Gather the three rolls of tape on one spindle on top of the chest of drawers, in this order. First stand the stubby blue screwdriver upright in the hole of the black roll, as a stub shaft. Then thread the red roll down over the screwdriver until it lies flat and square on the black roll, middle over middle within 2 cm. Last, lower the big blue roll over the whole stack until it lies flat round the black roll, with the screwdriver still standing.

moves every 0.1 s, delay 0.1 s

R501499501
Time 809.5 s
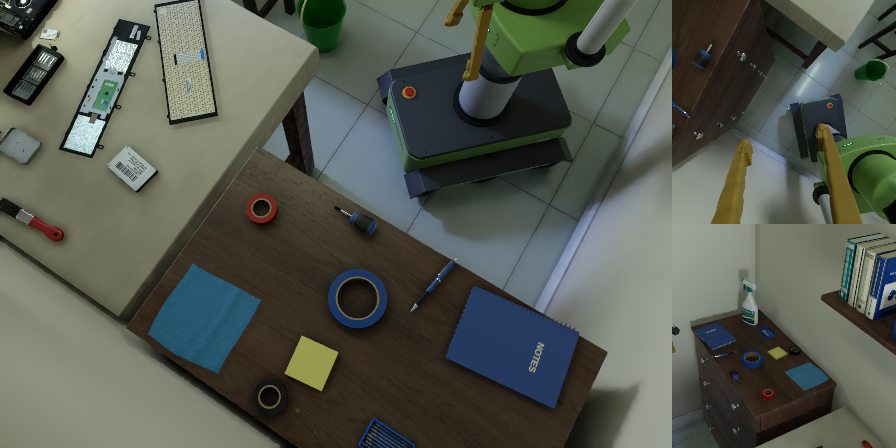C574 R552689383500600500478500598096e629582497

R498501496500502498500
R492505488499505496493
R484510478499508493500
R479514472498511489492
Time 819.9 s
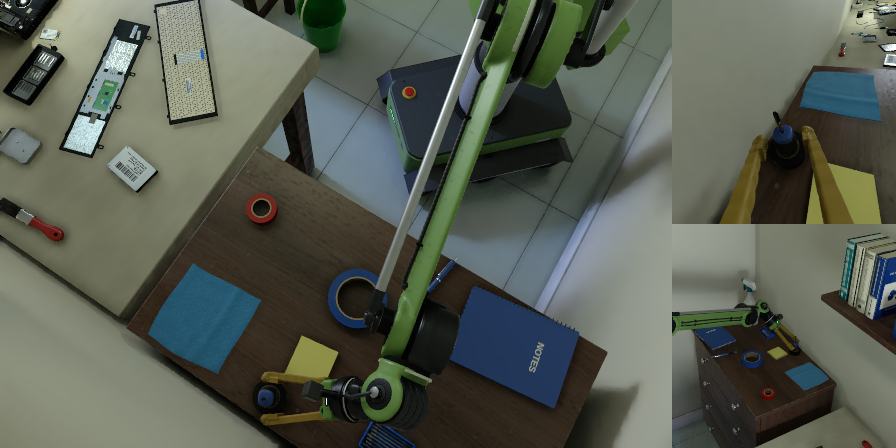C574 R468733238422562496497502600055e573656368

hold
hold
hold
R509489501
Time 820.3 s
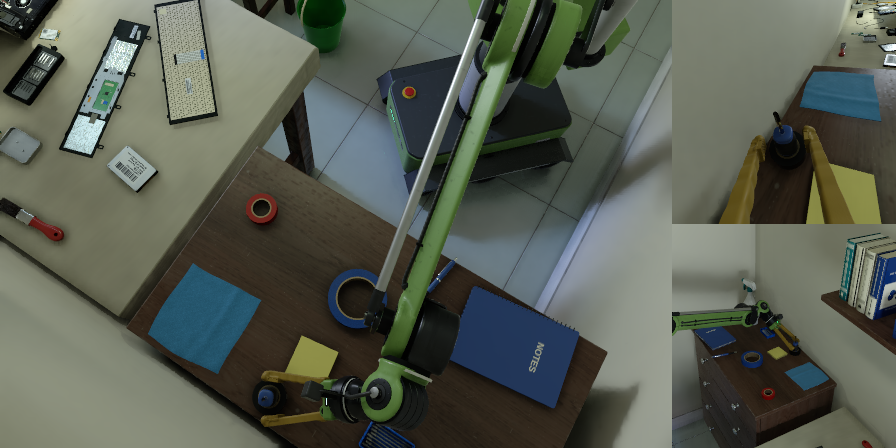C574 R468732238422562496497502600056e573656368

R517478502500500500504
R523465505500499499500
R522459509501497498500
R514459518503492495500
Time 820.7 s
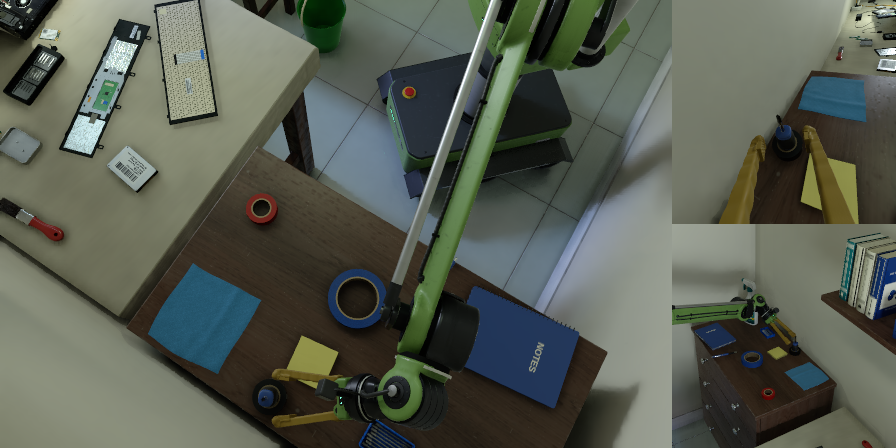C574 R475722239422563495496502600059e576648370

R504466523505487493500
R497477523505485491500
R498487518505484490500
R499493515505484490500
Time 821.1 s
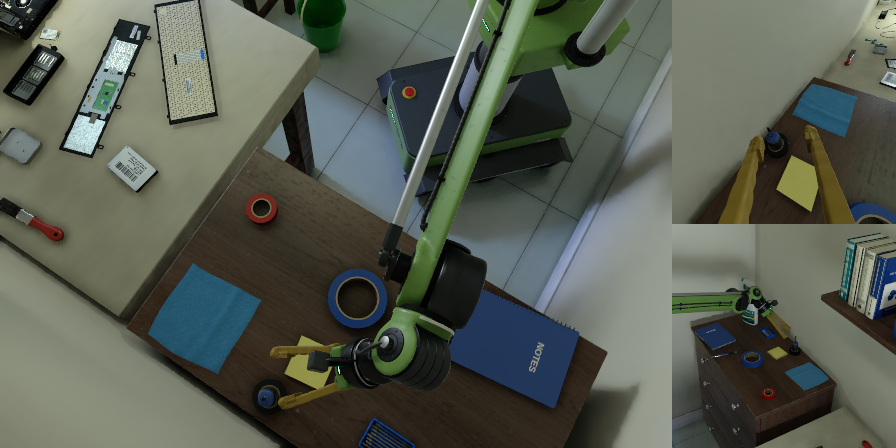C574 R476710248431571486477497597060e577629382

R498496514506485490503
R500498513506484490500
R500500513505484490500
R499500516505484490500
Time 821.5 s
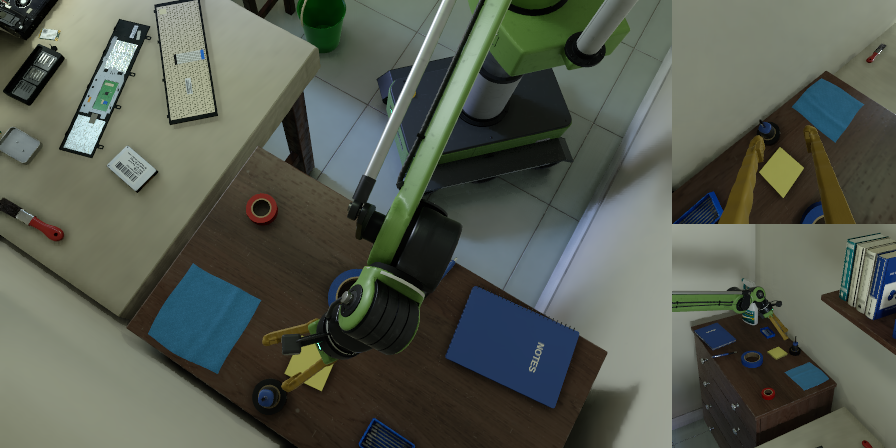C574 R475709253447582478454494589062e575621391

R498502519505484490497
R497504527505485490500
R496506536505486491500
R493510544504490493503
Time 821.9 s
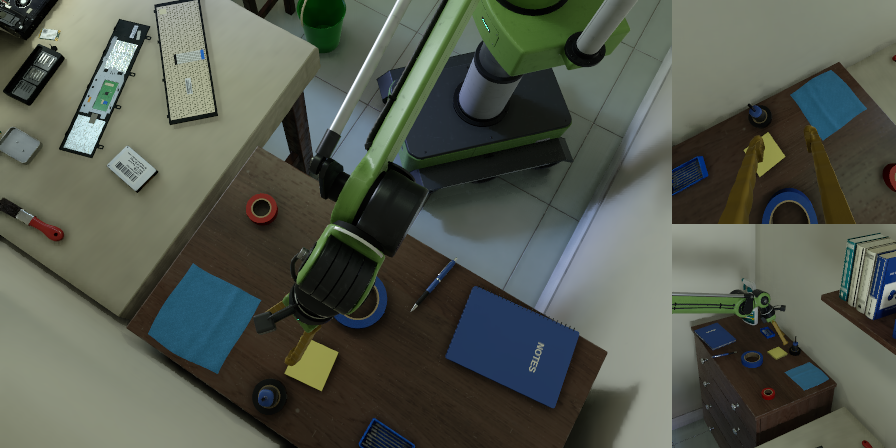C574 R474711263464590474435495576060e571616398

R491513550503494496508
R490514553502496497500
R490514553502496497511
R490513553502496497500
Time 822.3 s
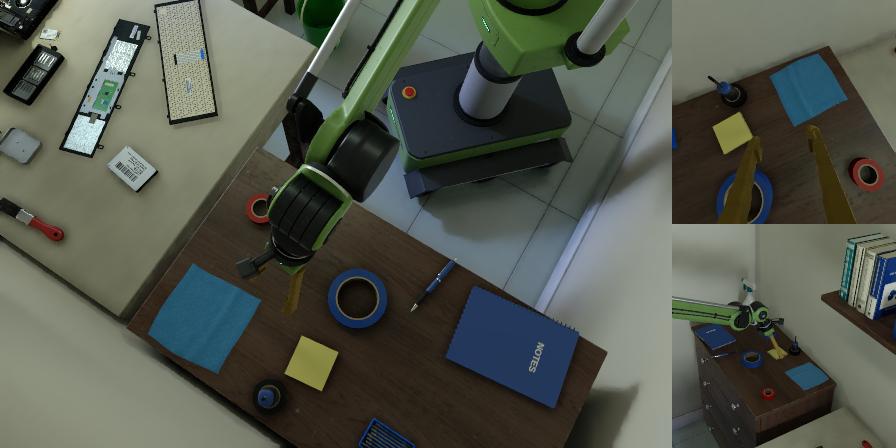C574 R470717285472592474427497569070e569608409

R491513553502497497504
R491513553502497497500
R490514553503496498504
R490513552503496498500
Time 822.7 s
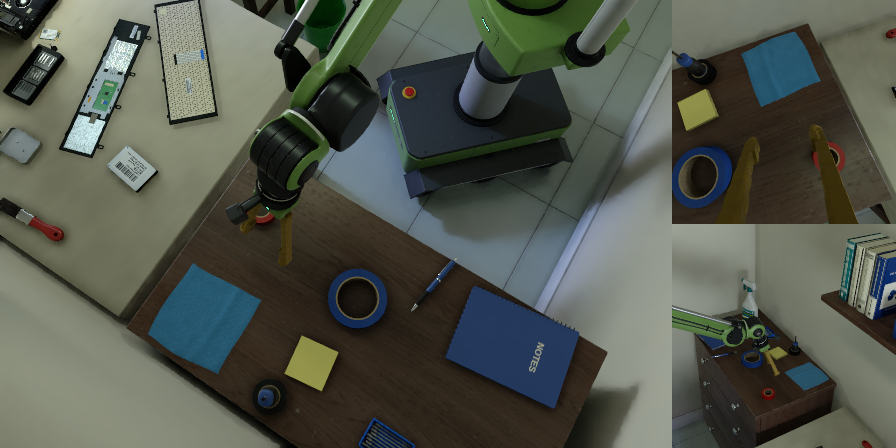C574 R465723308477594474423499564077e568602420

R491513549502497498500
R493510540502498498500
R496506528502498498500
R499503513
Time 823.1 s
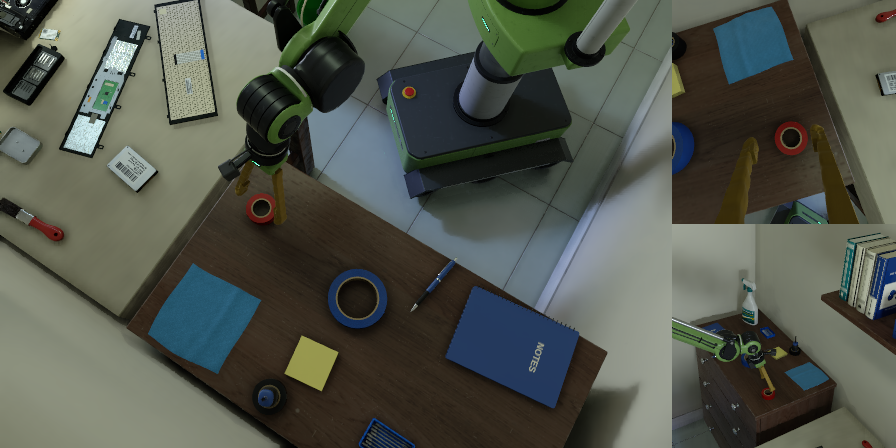C574 R461728327481595475421500561079e566599428

R500500504501500500505
hold
hold
R501499500500500500497
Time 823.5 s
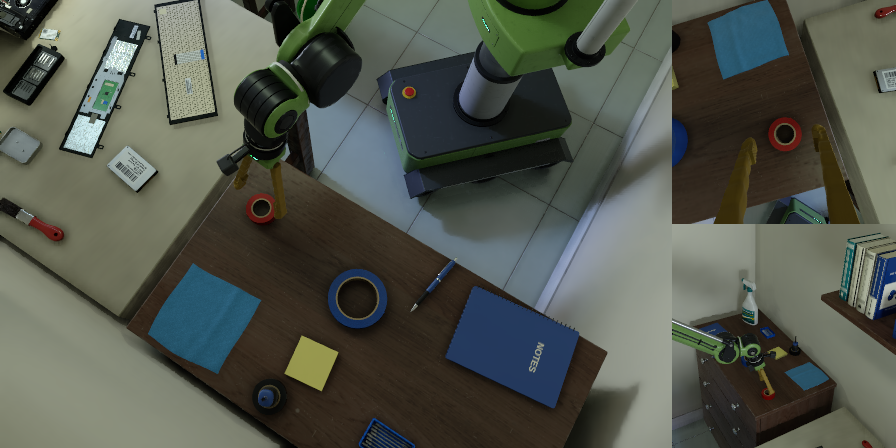C574 R461729329481595476420500560084e566599429

hold
hold
R500506500500500500495
R498514499500500500497
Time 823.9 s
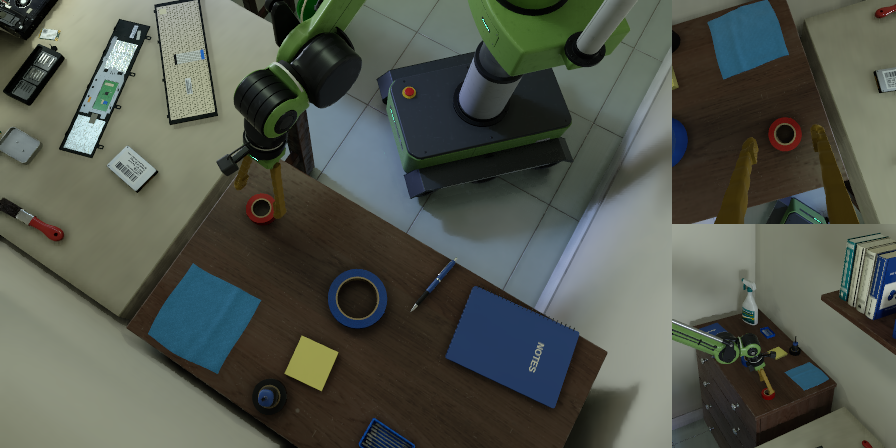C574 R461729328481595476420500560079e566599429

R497520499
R498522499
R499519499
R500514499
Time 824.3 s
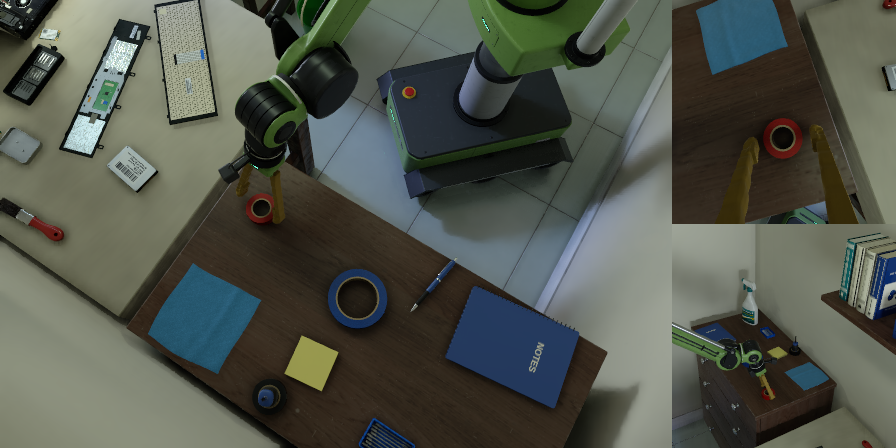C574 R460738328481595476420500560077e562602426

R500506500
R501501500
hold
R501499500500500500469
hold
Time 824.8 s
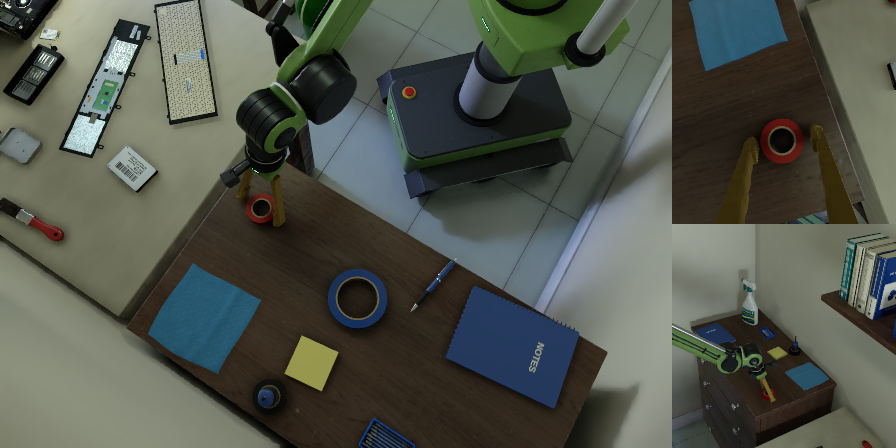C574 R459741328481595476420500560077e560604424

hold
R501498500
hold
hold
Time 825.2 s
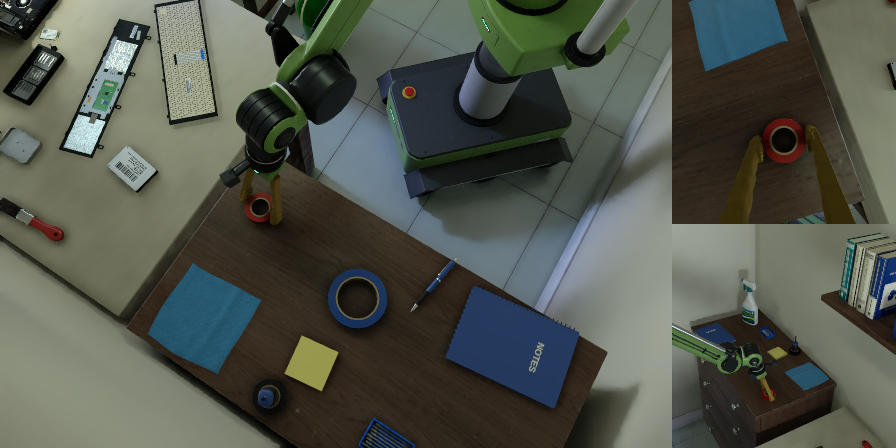C574 R459741328482595476420500560061e560604424

hold
hold
hold
hold
R502489494
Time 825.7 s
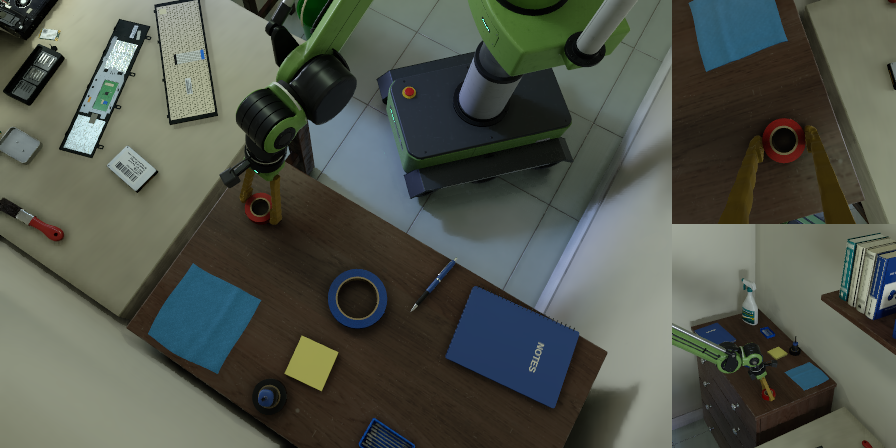C574 R459741328482595476420500560060e560604424

R502477487
R503464480
R503456474499500501500
R504453471
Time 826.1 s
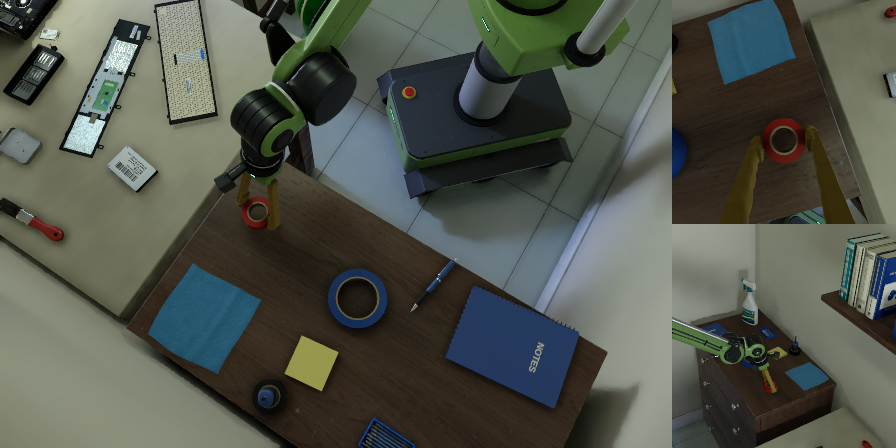C574 R460730321482595476420500560060e563602424

R504455468
R504462461
R504471454498500501500
R505483448
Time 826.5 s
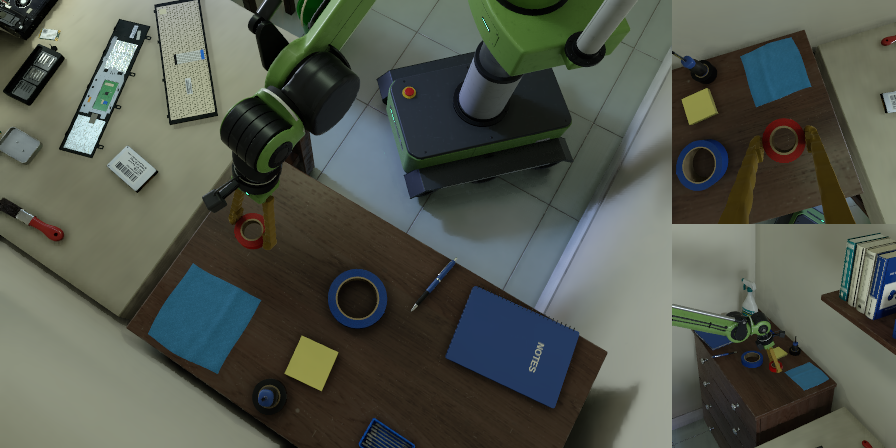C574 R461713306481595476420500560060e566602422

R505493447
R505499445
R505500445498500501500
R506500445498500502500
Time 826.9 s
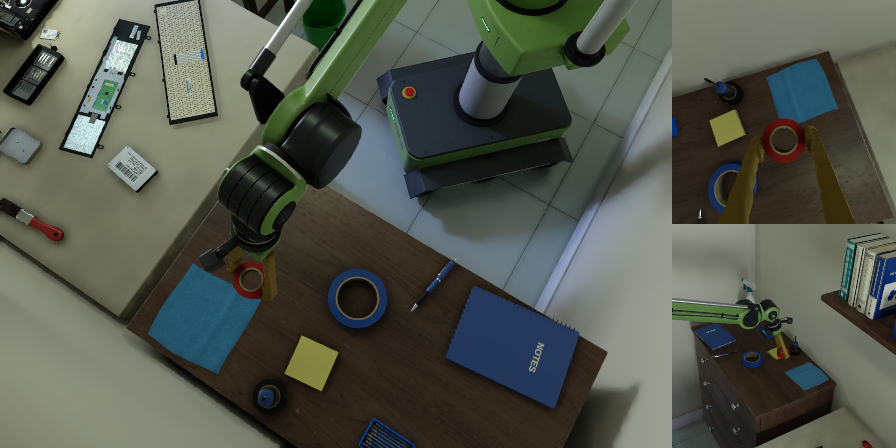C574 R463710283481595475420500560060e563610410

R506501445
R505501444
R505501446
R505501451498500501500
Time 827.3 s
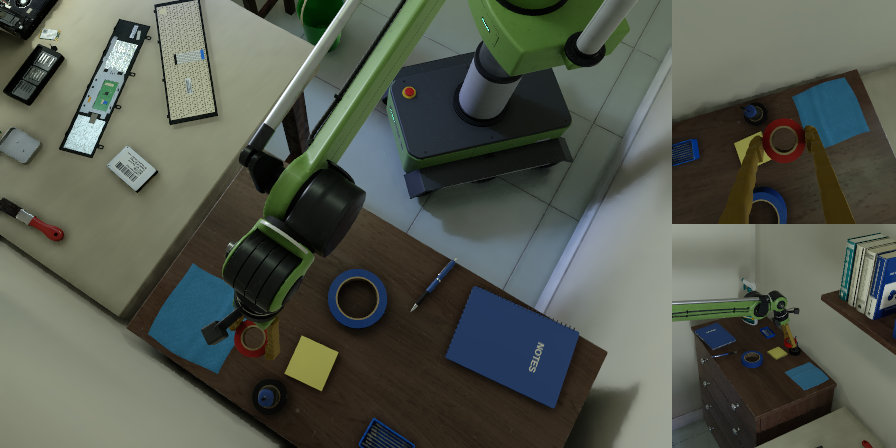C574 R465711259480595475420499560060e560625395

R505501456
R504500462
R503500469498499501500
R503500480
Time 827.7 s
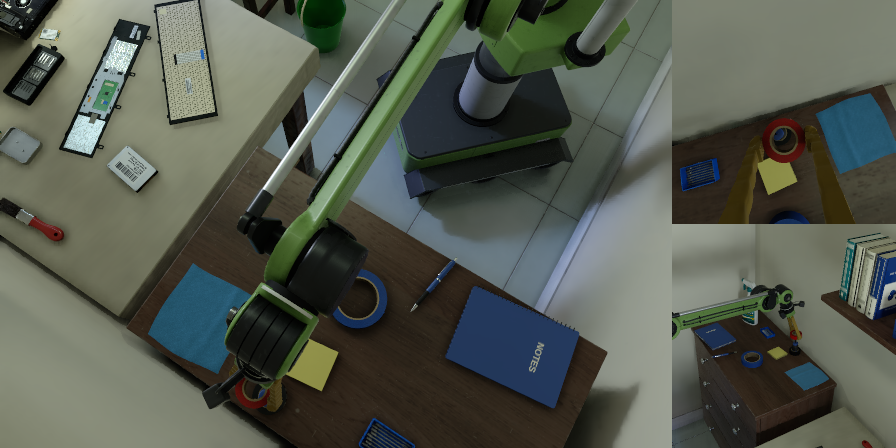C574 R466711241480594474420499560060e557645381

R502499492
hold
hold
hold
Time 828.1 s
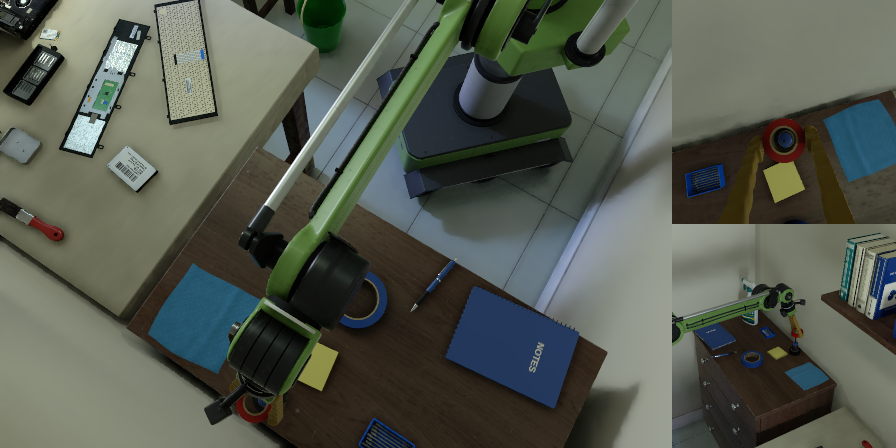C574 R467712237479594472420500560060e557652378

R502508501501500499500
R504518501502500499500
R504524501503500498500
R504524501
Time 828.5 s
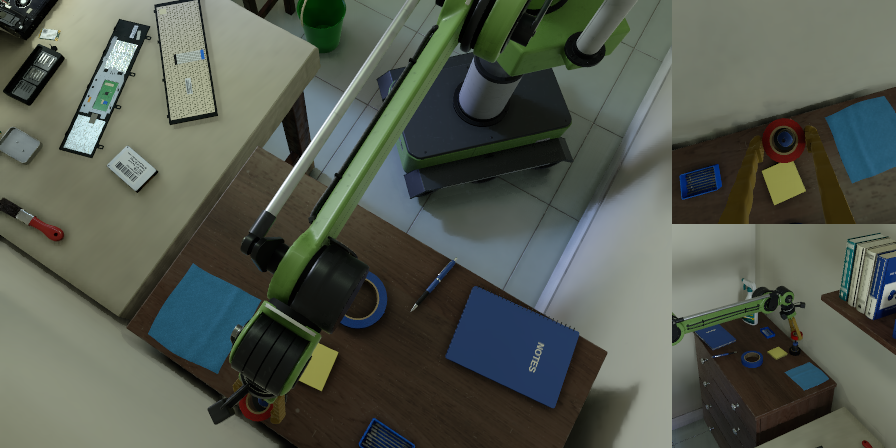C574 R467717238480594474420500560060e556652377

R502521501
R502516501
R501514500
R500515499
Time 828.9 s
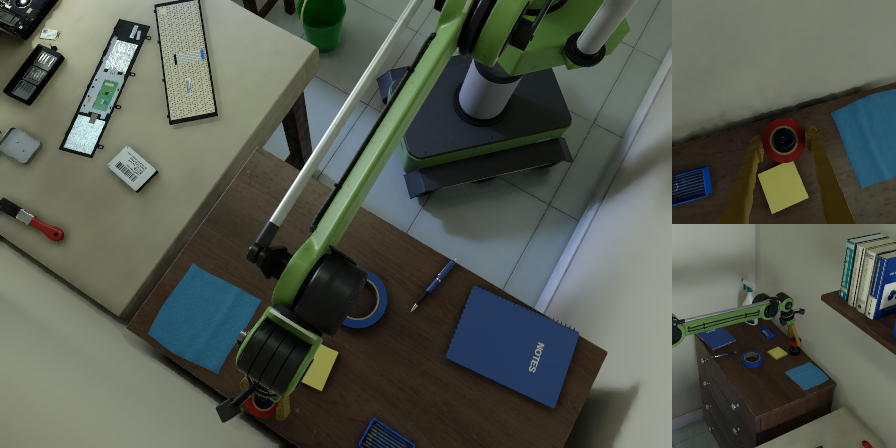C574 R468726238481595475420500560060e556654376

R501513500501500500500
R501511500
R501507500
hold
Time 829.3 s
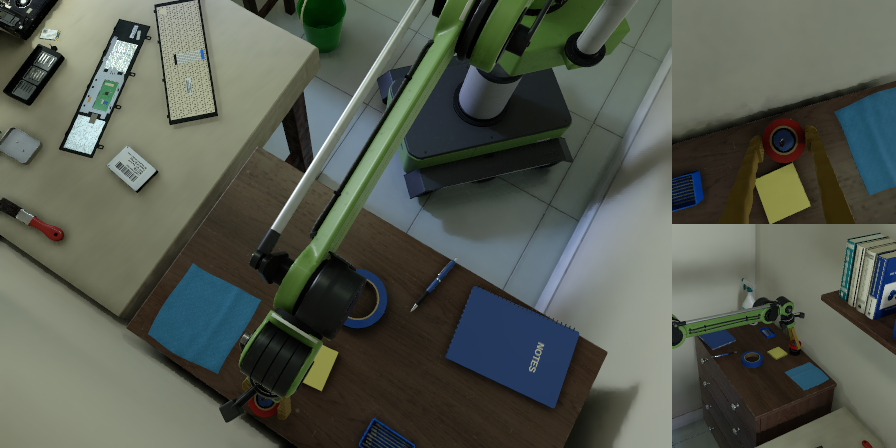C574 R468731238481595476420499560060e556656376

hold
R501501500500500500515
R501499500500500500510
R501498500
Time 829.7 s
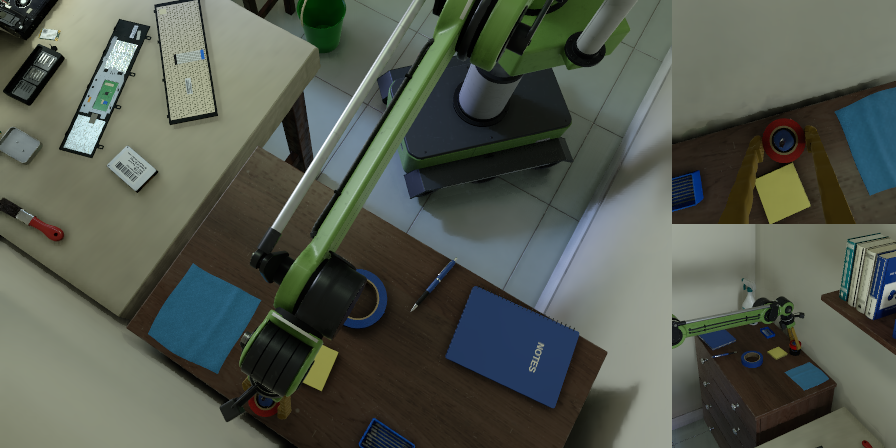C574 R468731238481595475420500560061e556656376

R500497500
R500493499
R499490498
R499486498
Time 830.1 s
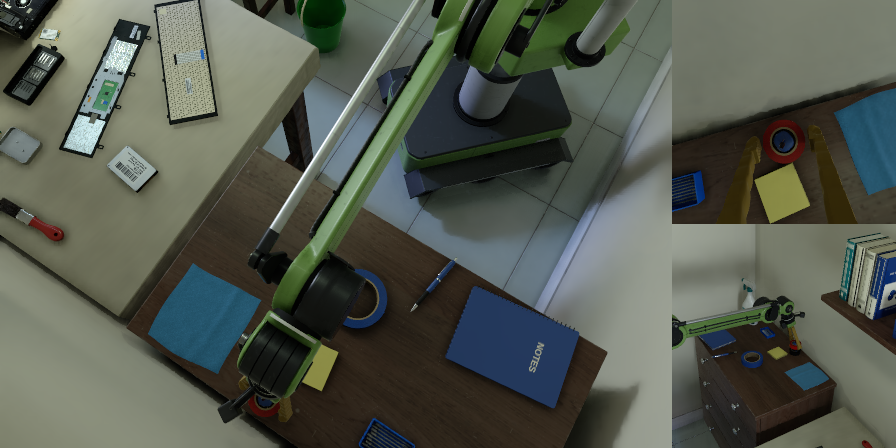C574 R467729237481595476420500560071e555657376

R499486498
R500490499
hold
hold
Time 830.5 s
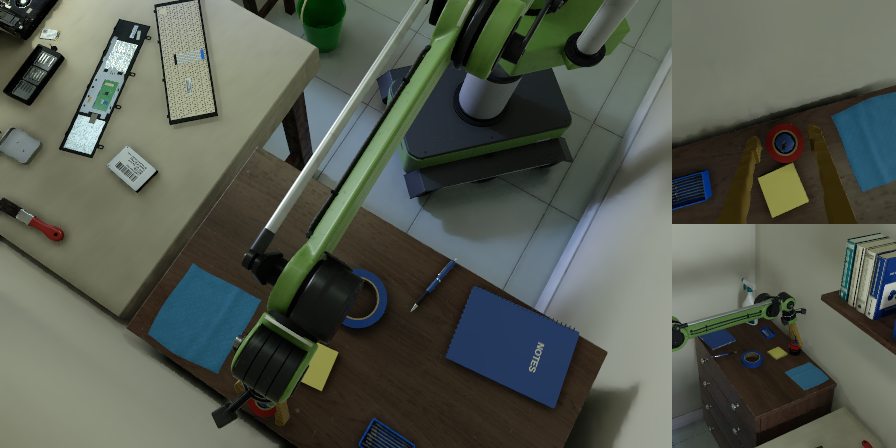C574 R467725237481595476420500560071e555660375

R501499500500501500467
hold
R502499501500500500500
hold
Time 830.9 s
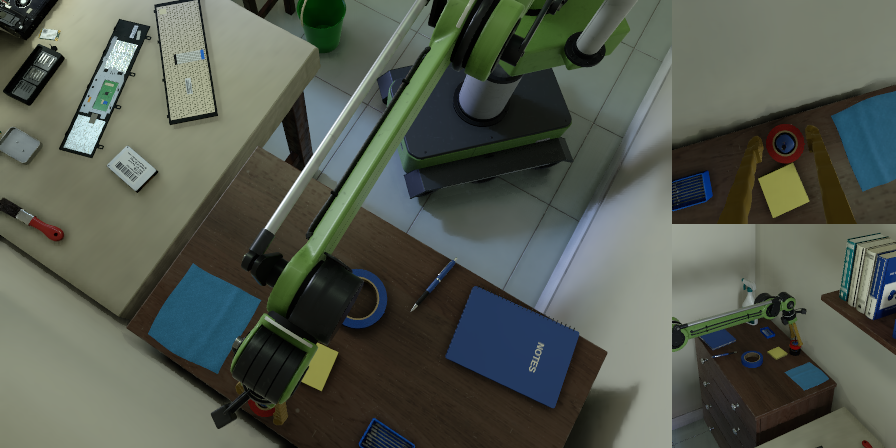C574 R467725236481595476420500560061e555660374

R501499500
hold
hold
hold
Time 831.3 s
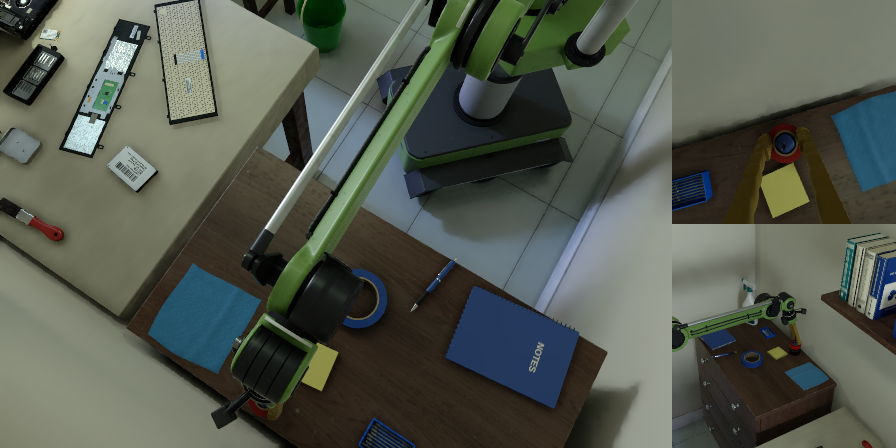C574 R467725236481595476420500560038e555660374

hold
hold
R501505501
R501512501
R500514500
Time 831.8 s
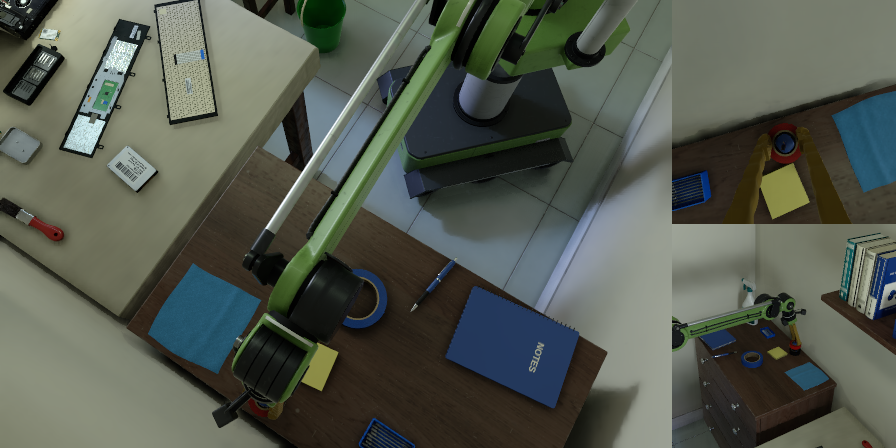C574 R467727237481595476420500560038e555660375

R499516499
R499517498
hold
hold
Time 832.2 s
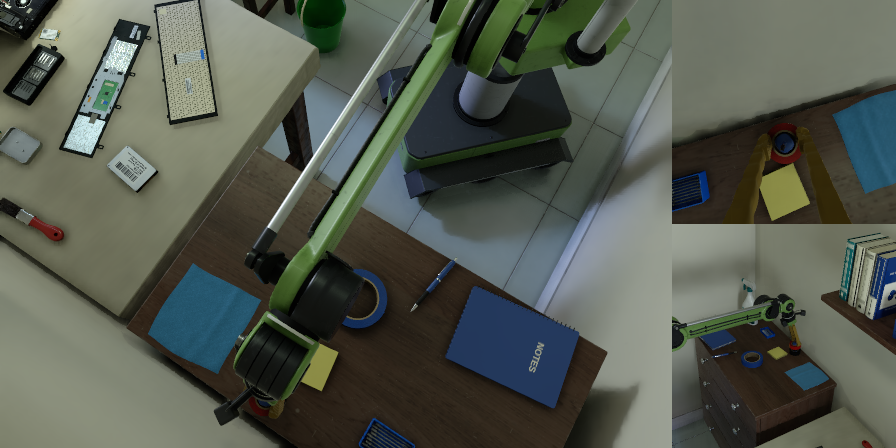C574 R467727237481595475420500560038e555660375

R497517498495500494500
R496518499492500489500
R497518498498500497500
R500518496507500508500
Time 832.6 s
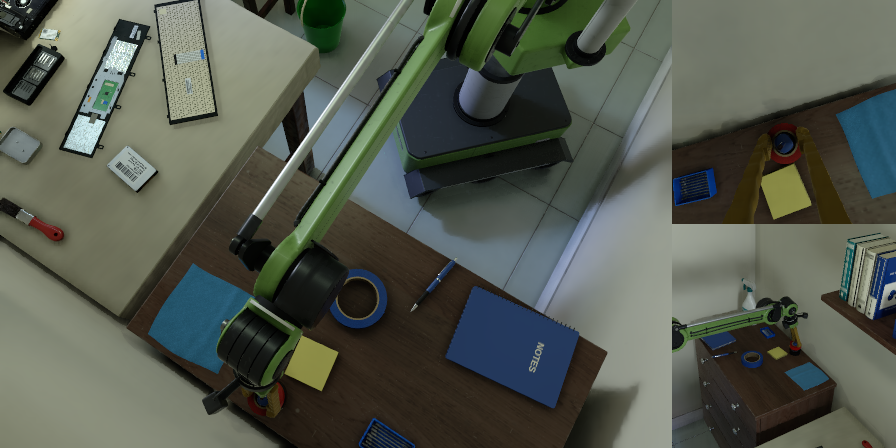C574 R466728237490595469421511560038e552658377

R502517494512500515500
R503517494512500515500
R501517495503500505500
R497518497494500493500
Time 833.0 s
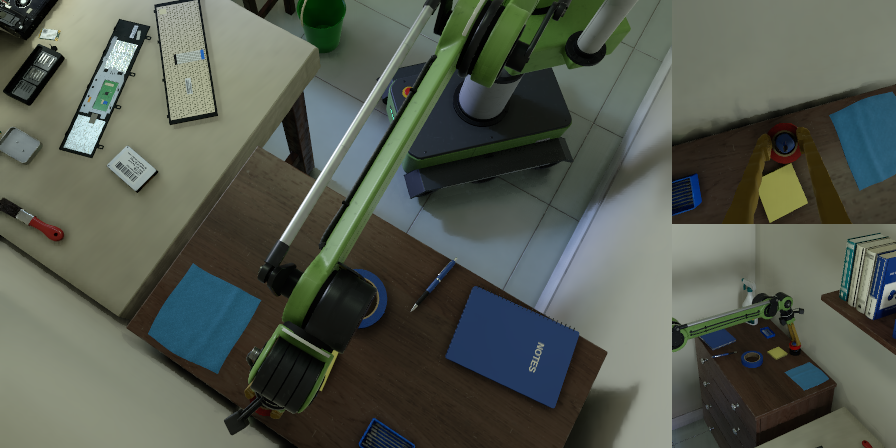C574 R468728237474595482420490560038e556663372

R495518498489500486500
R495517498490500487500
R497517497498500498500
R500516495506500508500
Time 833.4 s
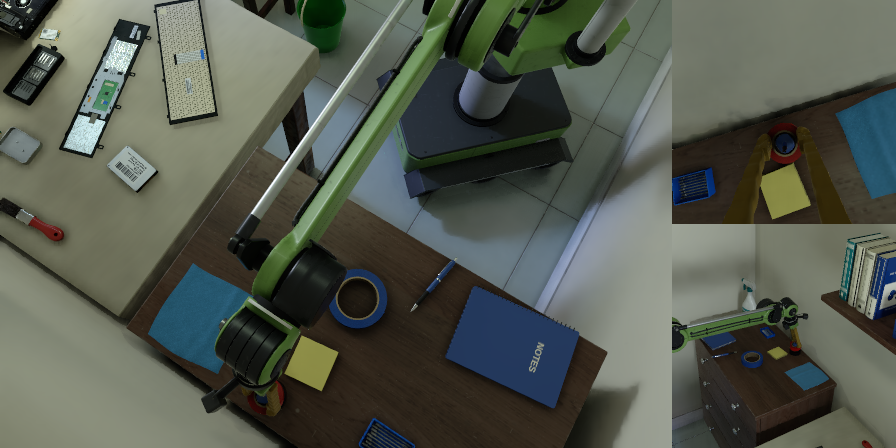C574 R466728238490595469421511560038e552659377

R501516495507500509500
hold
R499516496501500502497
R498516496501500502509
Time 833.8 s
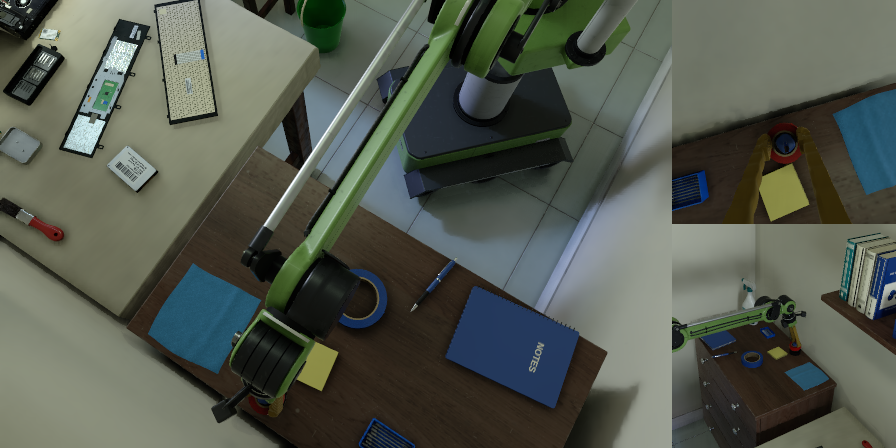C574 R467728237483595475420502560038e554660375

hold
hold
hold
hold
R500517494505500508500
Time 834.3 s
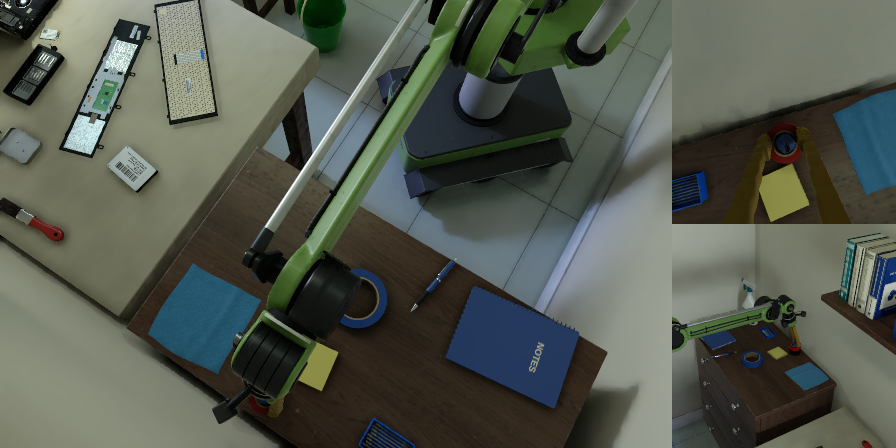C574 R467728237482595475420501560038e554660375

R501518493509500512500
R500519493503500505500
R497519496495500494500
R494519498490500488500
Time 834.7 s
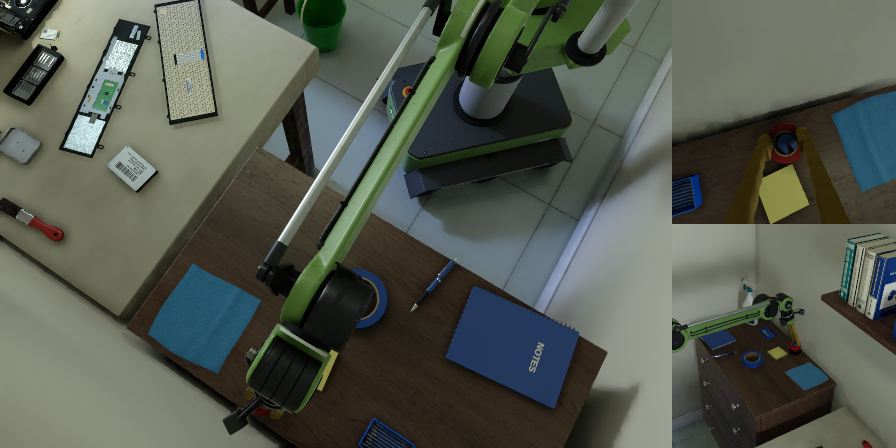C574 R467728237478595479420495560037e556664372

R494519498490500488500
R496519497497500497500
R499519495507500509500
R501519494512500516500
